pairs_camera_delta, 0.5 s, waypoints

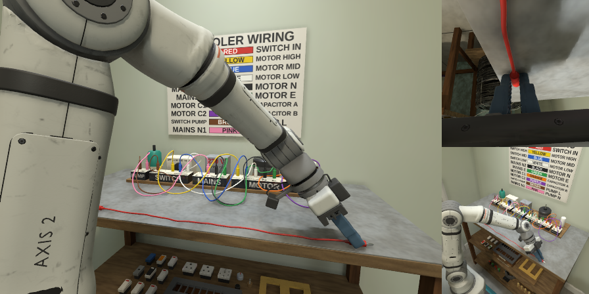R 260 177 428, 62 78 -6, 26 -13 96, 10. Camera 248, 0 -99 -14

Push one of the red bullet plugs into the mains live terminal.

position x=-2 y=-77 z=+8 rotation rx=+6.8 ry=+3.9 rz=-1.6 grip=-10
